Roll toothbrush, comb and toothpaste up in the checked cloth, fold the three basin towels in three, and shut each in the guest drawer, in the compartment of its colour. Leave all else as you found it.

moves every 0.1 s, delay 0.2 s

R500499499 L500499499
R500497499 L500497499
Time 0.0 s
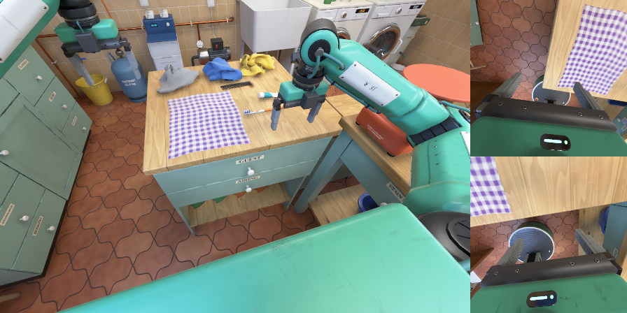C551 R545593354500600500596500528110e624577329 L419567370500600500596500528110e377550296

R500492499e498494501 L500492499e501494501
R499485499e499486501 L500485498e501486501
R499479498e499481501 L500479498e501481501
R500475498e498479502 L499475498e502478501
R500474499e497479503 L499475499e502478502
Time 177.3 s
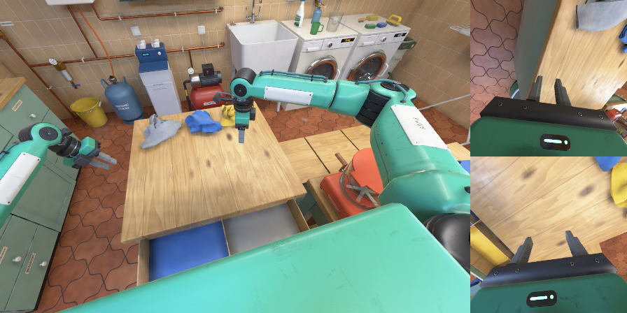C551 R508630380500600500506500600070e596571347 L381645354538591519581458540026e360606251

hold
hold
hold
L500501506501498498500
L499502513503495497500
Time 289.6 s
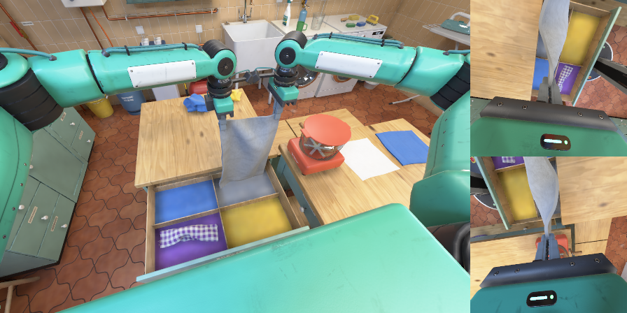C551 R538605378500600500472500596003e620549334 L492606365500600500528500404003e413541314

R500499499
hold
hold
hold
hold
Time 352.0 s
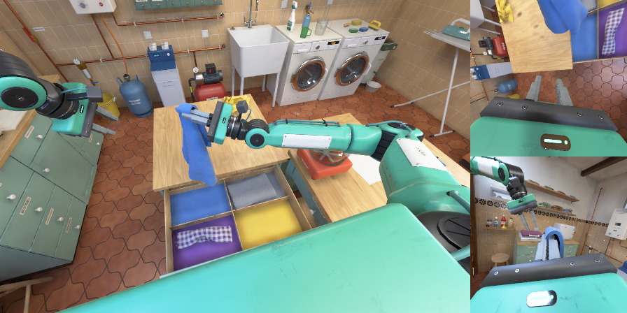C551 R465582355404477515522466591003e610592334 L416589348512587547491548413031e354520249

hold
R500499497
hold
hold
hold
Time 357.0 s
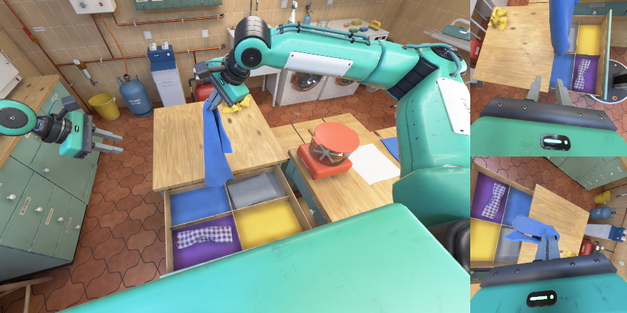C551 R484584364453585523441450563003e602550345 L415604343549579536527526407031e346539242

hold
hold
hold
hold
hold
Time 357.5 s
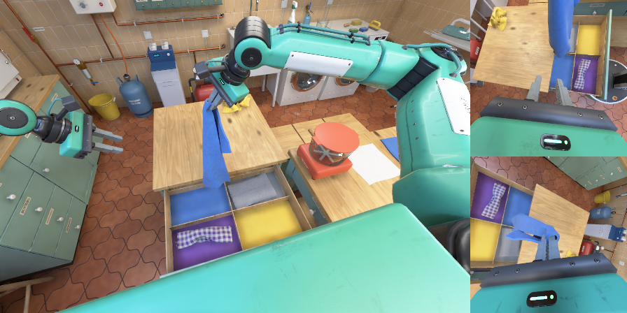C551 R484584364453585523441450563003e602550345 L415604343549579536527526407031e346539242

hold
hold
hold
hold
hold
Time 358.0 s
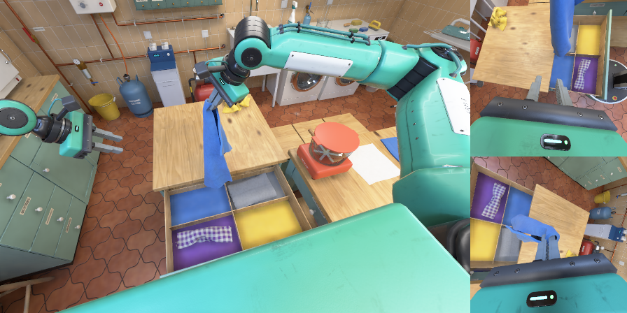C551 R484584364453585523441450563003e602550345 L415604343549579536527526407031e346539242

hold
hold
hold
hold
hold
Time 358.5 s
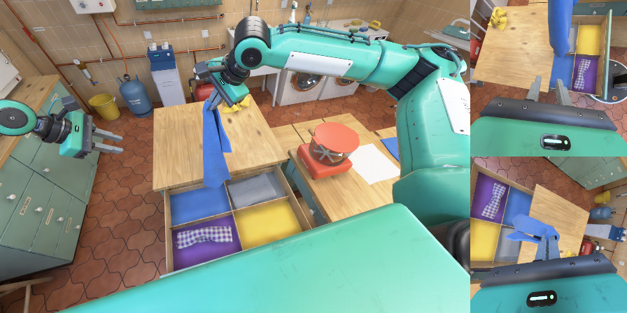C551 R484584364453585523441450563003e602550345 L415604343549579536527526407031e346539242

hold
hold
hold
hold
hold
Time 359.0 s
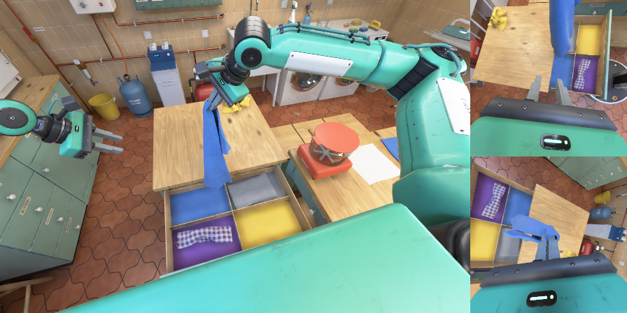C551 R484584364453585523441450563003e602550345 L415604343549579536527526407031e346539242

hold
hold
hold
hold
hold
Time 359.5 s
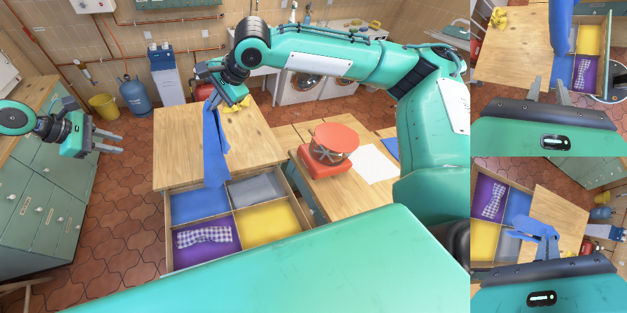C551 R484584364453585523441450563003e602550345 L415604343549579536527526407031e346539242

hold
hold
hold
hold
hold
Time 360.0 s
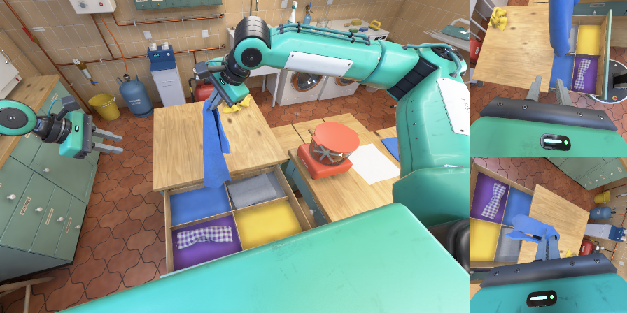C551 R484584364453585523441450563003e602550345 L415604343549579536527526407031e346539242

hold
hold
hold
R501499500502498499500
R502499501504495498500
R502499502507492496500
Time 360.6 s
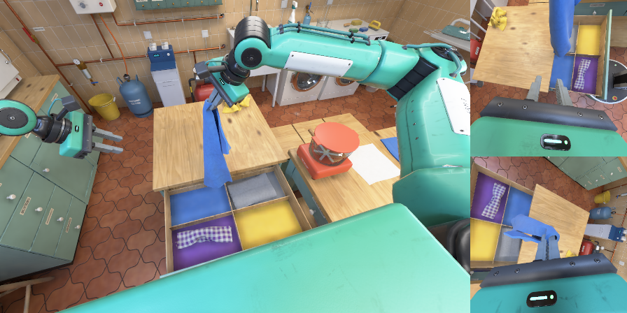C551 R484584365453585523441450563003e602550345 L415604343549579536527526407031e346539242

R502498503510490495500
R502497503511489495500
R502497503511489495500
R502497504511489496500
R502497504511489496500
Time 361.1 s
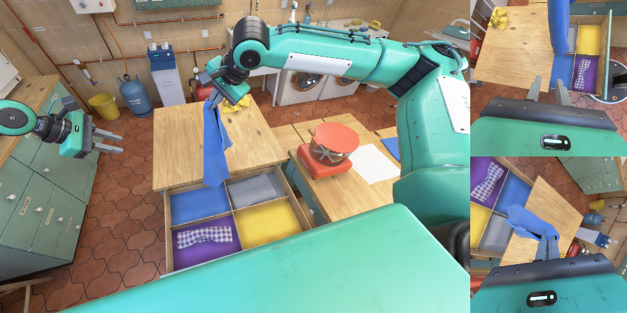C551 R484584366455584529428446544003e601549345 L415604343549579536527526407031e346539242

R502498504511490495500
R502498503511490495500
R501497503511489495500
R502497503511489496500
R502497503511489496500
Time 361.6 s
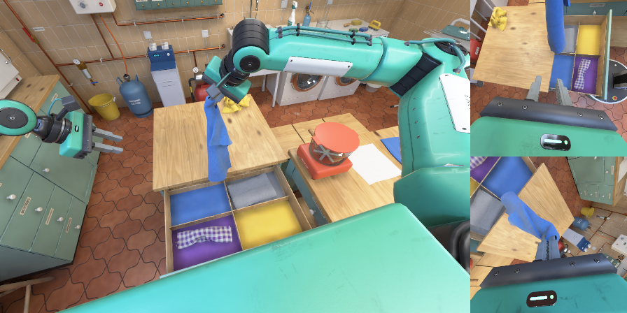C551 R485583369456582537417447517003e602548345 L415604343549579536527526407031e346539242

R502497503511489495500
R501497504511489495500
R501497504511489495500
R501497504511489496500e503496498
R501497503511489496500
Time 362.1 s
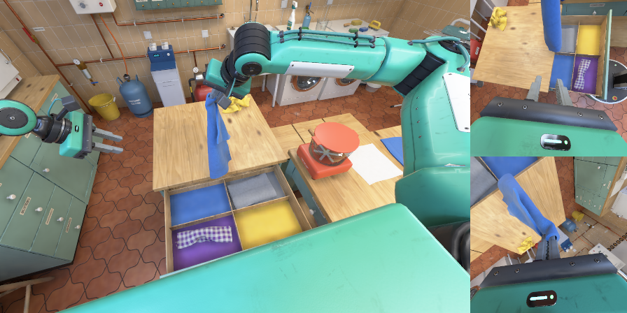C551 R485582372455578544412454489003e603547344 L415604343549579536527526407031e346539242

R502497503511489495500
R502497503511489495500
R501497503511489496500
R501497503511489496500
R501497503511489495500
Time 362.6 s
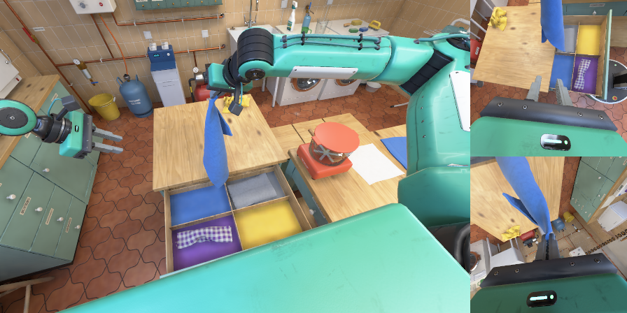C551 R485581374452572549413467463003e605545343 L415604343549579536527526407031e346539242

R501497503511489495500
R501496502511489495500
R501497502511489495500
R501497502511489496500
R501497503511489496500
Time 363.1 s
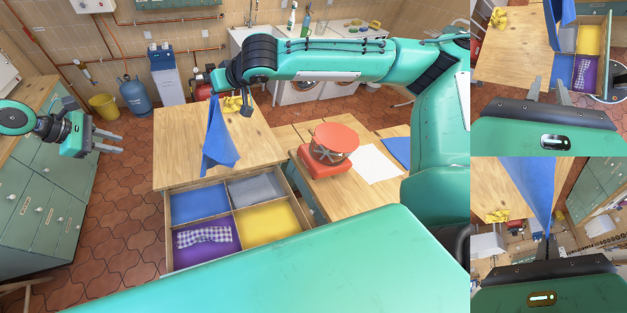C551 R485579376447566553421485441003e607545342 L415604343549579536527526407031e346539242

R501497502509491496500
R501498501506494497500
R501499500503497499500
hold
hold
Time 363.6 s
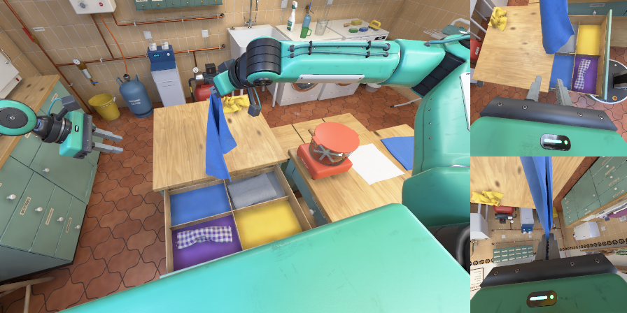C551 R485579378443562554431500428003e609545341 L415604343549579536527526407031e346539242

hold
hold
hold
hold
hold
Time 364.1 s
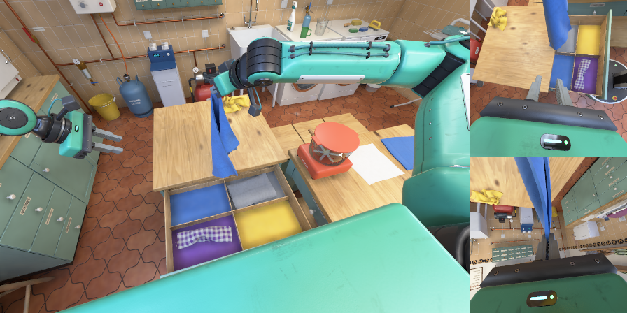C551 R485579378443561555431500428003e609545340 L415604343549579536527526407031e346539242

hold
hold
hold
hold
hold
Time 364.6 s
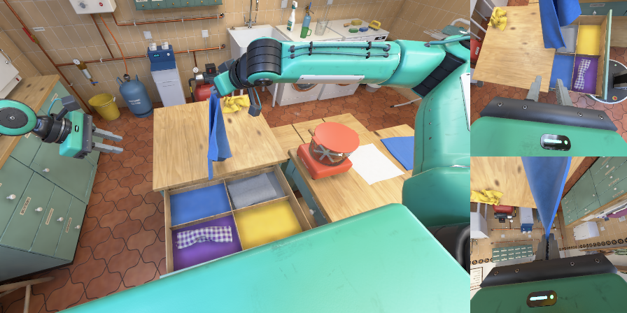C551 R485579378443561554431500428003e609545340 L415604343549579536527526407031e346539242

hold
hold
hold
hold
hold
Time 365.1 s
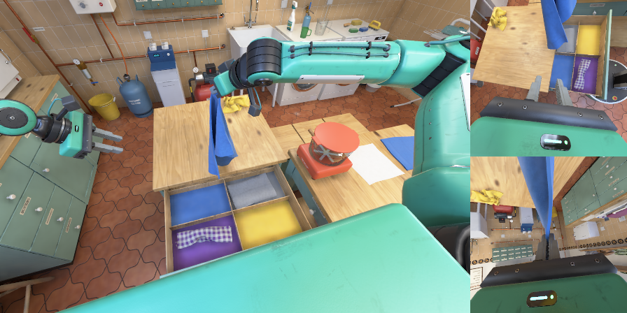C551 R485579378443561554431500428003e609545340 L415604343549579536527526407031e346539242

hold
hold
hold
hold
hold
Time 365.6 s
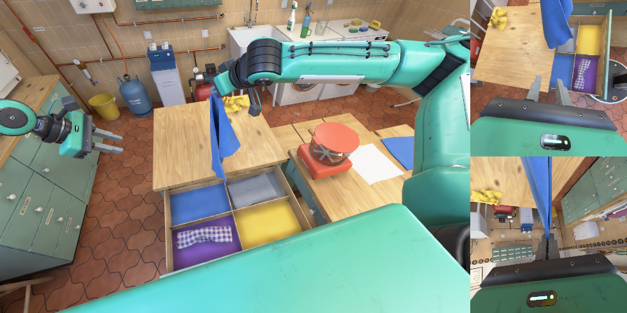C551 R485579378443561554431500428003e609545340 L415604343549579536527526407031e346539242

hold
hold
hold
hold
hold
